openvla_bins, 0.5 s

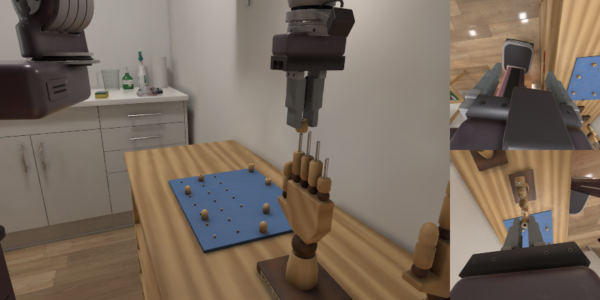R 120 -49 467, 0 95 32, -95 10 -30, 17. L -470 -156 861, 0 95 31, 100 -3 7, 94. Base. Camera 394, 0 -95 -31

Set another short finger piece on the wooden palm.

128 131 130 128 128 128 0 128 128 128 128 128 128 255 128 128 128
